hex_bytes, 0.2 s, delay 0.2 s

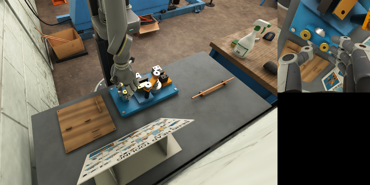R -62 593 449, 0 100 0, 87 0 -50, 32, tips 0 -29 176, 30 26 178, 0 27 178, -30 26 178. Base. Camera 729, 2 81 59, 100 -2 0

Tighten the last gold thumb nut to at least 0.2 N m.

8078058168068024A1C8E800800800800800800800800800800800800800800800
